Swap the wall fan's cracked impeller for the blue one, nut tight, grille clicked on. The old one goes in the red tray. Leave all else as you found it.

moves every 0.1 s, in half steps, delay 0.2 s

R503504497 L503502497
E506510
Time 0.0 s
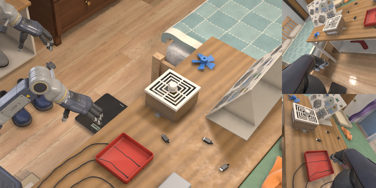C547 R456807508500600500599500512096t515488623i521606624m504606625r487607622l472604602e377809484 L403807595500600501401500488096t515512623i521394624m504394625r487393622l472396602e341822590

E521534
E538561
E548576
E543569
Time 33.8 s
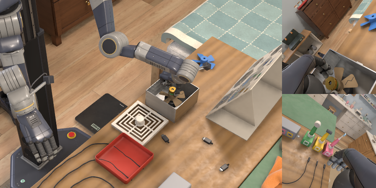C547 R433790463500600500562500421062t514508625i521585625m504586625r488586622l472588609e401806515 L540844579500600500534500406038t515480624i523428625m506427625r490459560l478461554e476791579

L498502499500606500500l501501503
L498502499500608500500l501500501
L497502497500608500500
L497502497500606500500r500500501
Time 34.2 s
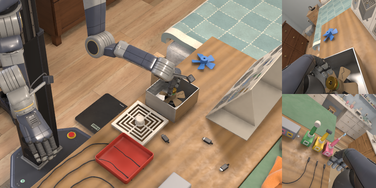C547 R433790463500600500561500421062t514508625i521585625m504586625r488586622l472588609e401806515 L539844579500600499455499411039t515480624i523427625m506427625r490459565l479461559e463803594

L497502497500606500500
L498500499499606498500
L498500501499598498500
L498500501499590498500
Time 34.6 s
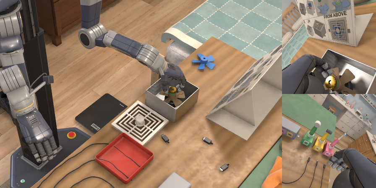C547 R433790463500600500562500421062t514508625i521585625m504586625r488586622l472588609e401806515 L539844578499600500404499473039t515480624i523426625m506427625r490459566l479461559e453809615

L498502499498586501500
L498502499498582501500
L500500500498582499500
L498502501500584500500
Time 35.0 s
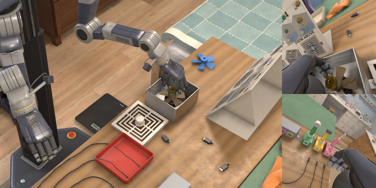C547 R433790463500600500562500421062t514508625i521585625m504586625r488586622l472588609e401806515 L539844578499600501409499541039t515480624i523426625m506427625r490459566l479461559e448809625

L498502499500586500500
L497500497500592500500
L497500497500602500500e599482425
L497500497500608500500
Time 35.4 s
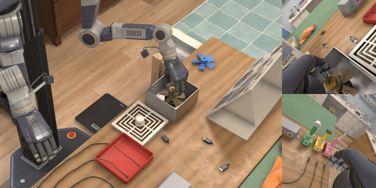C547 R433790463500600500562500421062t514508625i521585625m504586625r488586622l472588609e401806515 L539844579500600501452499588039t515480624i523426625m506427625r490459566l479461559e453809618

L497500497498608501500
L498500501500608500500
L496498501502608499500
L496498501502594499500
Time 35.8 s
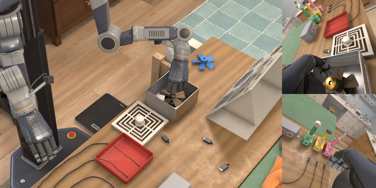C547 R433790463500600500562500421062t514508625i521585625m504586625r488586622l472588609e401806515 L539844578500600499530501595039t515480624i523426625m506427625r490459566l479461559e471805606

L496500501501568502500
L496500499501550502500
L497500497502542499500e550478527
L497500497501540498500e554480549
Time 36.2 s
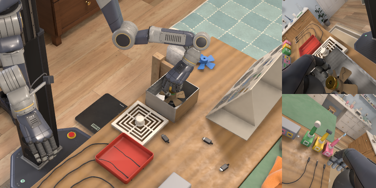C547 R433790463500600500562500421062t514508625i521585625m504586625r488586622l472588609e401806515 L540844579499600499581501559039t515480624i523426625m506427625r490459566l479461559e487798603

L496502499500544500500e557474552
L496500499500554500500e562464547
L496500501500562500500e561456538
L496500501500560500500e554456528
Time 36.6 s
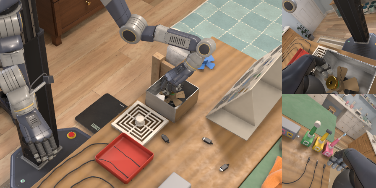C547 R433790463500600500561500421062t514508625i521585625m504586625r488586622l472588609e402806515 L539844578500600500596500528039t515480624i523426625m506427625r490459566l479461559e495795609

L496500499500536500500
L496500499
hold
L496500499500500500500
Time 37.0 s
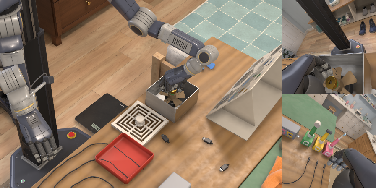C547 R433790463500600500562500421062t514508625i521585625m504586625r488586622l472588609e401806515 L540844578500600500600500494039t515480624i523426625m506427625r490459566l479461559e503789613

hold
L495500497t500496500i500503500m501503500
Li500504500m501504500
Lt500496500
L496500499500498500500t500496500i500504500m500504500
Lm500504500
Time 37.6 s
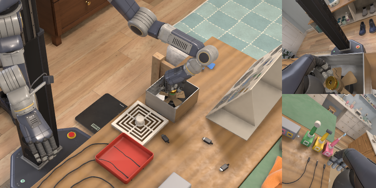C547 R433790463500600500562500421062t514508625i521585625m504586625r488586622l472588609e401806515 L540844578500600500600500494034t515478624i523429625m506429625r490459566l479461559e503789613

Lt500497500i500504500
Lt500497500i500504500m500504500
L496500499500498500500t500501500m500499500
L496500499500494500500t501496500i500501500m500501500
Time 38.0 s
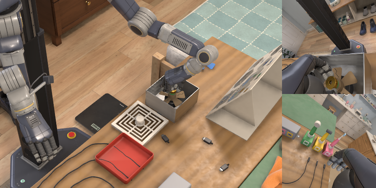C547 R433790463500600500562500421062t514508625i521585625m504586625r488586622l472588609e401806515 L540844578500600500600500495026t515474624i524433625m507433625r490459566l479461559e503789613

L496502499502472499500t501488497i499504499m499504498r500500498l500500498
L496502499502446499500t502481495i499507498m499508497r500500497
L496500499500422500500t502486496i499506498m500506498r500500497l501500497
L496500499499402498500t503485496i499507498m500506498r500500497
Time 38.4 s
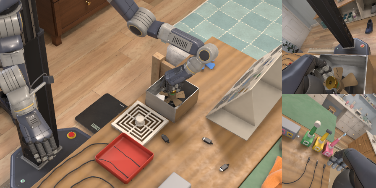C547 R433790463500600500562500421062t514508625i521585625m504586625r488586622l472588609e401806515 L540844578500600501599500511023t514473624i524434625m506435624r490459565l479461558e502790614

L496500499499394498500t503483495i499508498m500507498r500500497l501500498
L496500499500394500500t503481494i499509497m500508497r500500497l500500498
L495500497500394500500r500500497l500500498
L495500497500394500500t503480494i498510497m500510497l500500498
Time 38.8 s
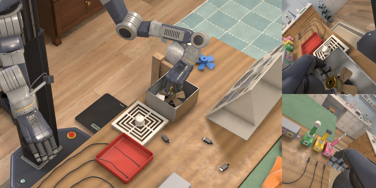C547 R433789463500600500562500421062t514508625i521585625m504586625r488586622l472588609e401806515 L540844579500600500566500575022t514472624i524435625m506435625r490460561l479461555e490799620

L495500497500392500500r500499497l500499498
L495502497502392499500
L495502497502394499500
L497502497502396499500r500499499l500499499
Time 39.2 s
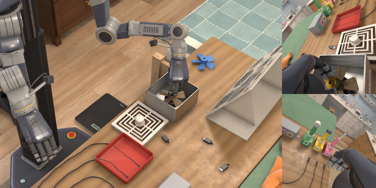C547 R433790463500600500561500421062t514508625i521585625m504586625r488586622l472588609e401806515 L539844579500600499490501599022t514472624i524435625m507435625r490459558l479460553e469808622

L497502497502402499500
L495502497502408499500
L497502497502412501500r499499499l500499499
L497504497502414501500
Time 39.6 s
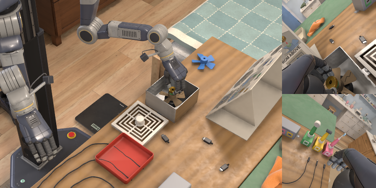C547 R433790463500600500561500421062t514508625i521585625m504586625r488586622l472588609e401806515 L539844579500600500423500564022t514472624i524435625m507435625r490458557l478459552e451810624

L497504497502412499500
L497504497500410500500
L497504497501408502500
L497504497501402502500
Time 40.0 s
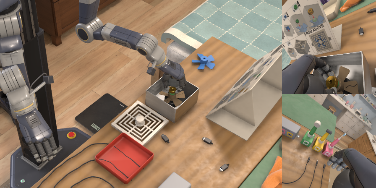C547 R433790463500600500561500421062t514508625i521585625m504586625r488586622l472588609e402806515 L539843579500600500400500503022t515472624i524435625m507435625r490457556l478458551e450810625

L497504497501396502500e584490459
L499504498501392502500
L499504498501394502500
L497504497501414502500
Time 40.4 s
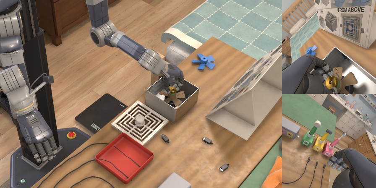C547 R433790463500600500562500421062t514508625i521585625m504586625r488586622l472588609e402806515 L539843579501600500426500433022t515472624i524435625m507436625r490457556l478458551e465808618

L498504499499438502500
L498504499499450502500
L499502498498454501500t504479493e516484470
L500502500498454501500e499484452
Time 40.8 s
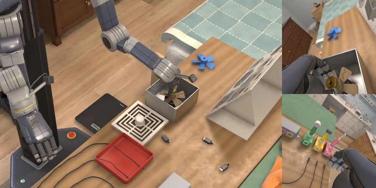C547 R433790463500600500562500421062t514508625i521585625m504586625r488586622l472588609e402806515 L539843579500600500476500403022t514472624i524436625m507436625r490457556l478458551e477803606

L500502500500450500500e495478439
L498504499500446500500e502470437
L498504499500446500500e513466444
L498504501500440500500e529458450
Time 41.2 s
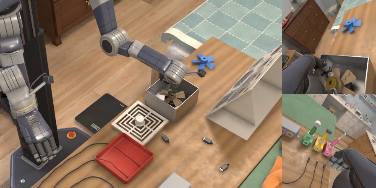C547 R433790463500600500561500421062t514508625i521585625m504586625r488586622l472588609e401806515 L539843578500600500513500401022t514472624i524436625m507436625r490457556l478458551e477799594

L498504501500420500500e549442452
L498504499500414500500e559442466
L498502499500448500500
hold
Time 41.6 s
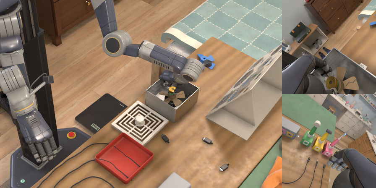C547 R433790463500600500561500421062t514508625i521585625m504586625r488586622l472588609e401806515 L539843578500600500562500422022t514472624i524435625m507436625r490457556l478458551e480789580

hold
hold
Lt503486496i499506498m499505498
Lt500497500i500502500m500501500
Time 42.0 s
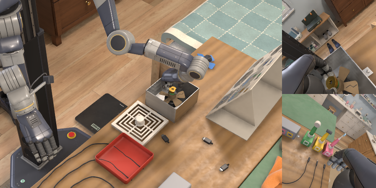C547 R433790463500600500562500421062t514508625i521585625m504586625r488586622l472588609e402806515 L539843578500600500573501431022t515472624i524435625m507436625r490457556l478458551e483785577

L498502501t500501500i500499500m500499500
L498502501499506498500t500502500i500498500m501498500
L498502501499528498500t500503500i500496500m500496500e499502502
L498500499500554500500t500505500i500495500m500494500r500500501l500500501
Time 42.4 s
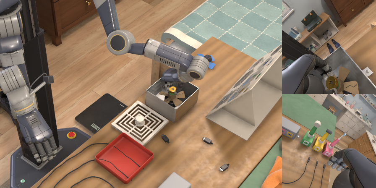C547 R433790463500600500561500421062t514508625i521585625m504586625r488586622l472588609e402806515 L539843578500600500572500431025t514474624i524434625m506435625r490457556l478458551e483785577

L497500497500580500500t500506500i500495500m500493500r500500503l500502503
L496502499500598500500t500503500i500496500m500495500r500501503l501502505
L496500499500606500500r500502507l500501503
L498500499500608500500l501502503e439560570
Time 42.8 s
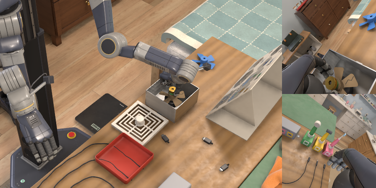C547 R433790463500600500562500421062t514508625i521585625m504586625r488586622l472588609e401806515 L540844578500600500532500405037t514480624i524428625m507427625r490458558l478459553e475790578

L497502497500606500500r500500504l501501503
L498500499501606498500r500500502l501501503
L498500499499608498500r500500502
L498502499500608500500l500500502
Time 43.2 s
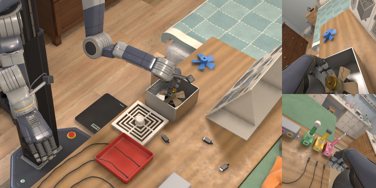C547 R433790463500600500561500421062t514508625i521585625m504586625r488586622l472588609e402806515 L539844578500600500453499412039t514480624i524427625m506426625r490459564l479461557e460803592

L498502499500606500500
L498500499500604500500
L497500497500598500500
L498502499498590499500
